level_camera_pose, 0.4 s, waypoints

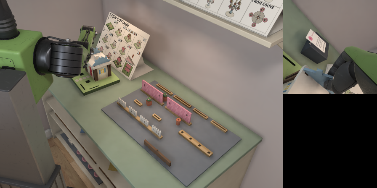R -296 879 1465, 24 94 22, -52 -7 85, 0, tips 15 37 124, 17 54 126, 7 45 63, -10 43 55. Base. Camera 1859, 1 64 77, 100 -1 0
R426720616524594522448493585000t500500500i500500500m500500500r500500500 B500500500

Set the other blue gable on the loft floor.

R426720616524595522448493585006t500493500i498507500m500499501r500499502 B500500499
